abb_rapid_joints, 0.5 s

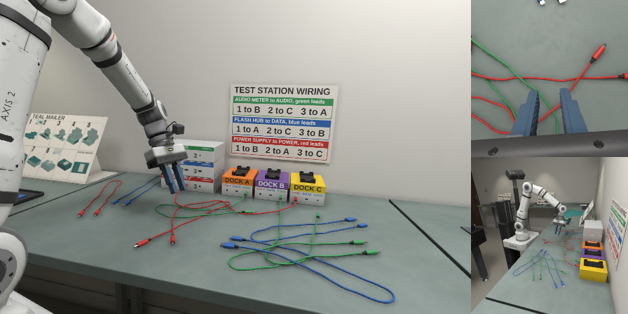R joints -11 15 113 -28 64 125, 491 -14 98, -7 -44 -89, -99 16 0, 24. Torso joints 400. Base. Camera -42 -416 324, 90 39 -20, 40 -92 4
MoveAbsJ [-10.7,15.0,113.1,-27.9,64.3,124.8], vmax, fine, tool0;
g_MoveTo 23.5;
Set_torso [400.2];
Set_base [0.0,0.0,0.0];

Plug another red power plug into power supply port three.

MoveAbsJ [-2.7,14.7,115.2,-18.9,71.7,146.4], vmax, fine, tool0;
Set_base [-0.1,0.0,0.0];
